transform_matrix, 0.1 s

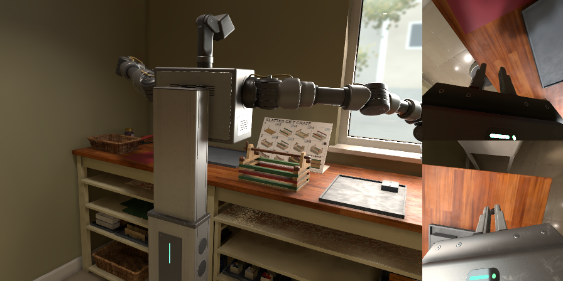R 446 -868 138, 12 -39 -91, -96 -29 0, 11. L 439 454 213, 0 0 -100, 71 -71 0, 29. Base. Camera -1093 -657 515, 86 47 -19, 48 -88 3
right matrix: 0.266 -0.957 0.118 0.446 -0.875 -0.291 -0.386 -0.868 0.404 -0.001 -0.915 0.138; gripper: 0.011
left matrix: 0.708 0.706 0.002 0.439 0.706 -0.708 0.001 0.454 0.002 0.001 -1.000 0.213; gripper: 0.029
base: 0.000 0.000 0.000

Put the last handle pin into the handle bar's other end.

right matrix: 0.296 -0.946 0.132 0.448 -0.865 -0.324 -0.382 -0.864 0.404 -0.001 -0.915 0.183; gripper: 0.000
left matrix: 0.708 0.706 0.002 0.438 0.706 -0.708 0.000 0.455 0.002 0.002 -1.000 0.212
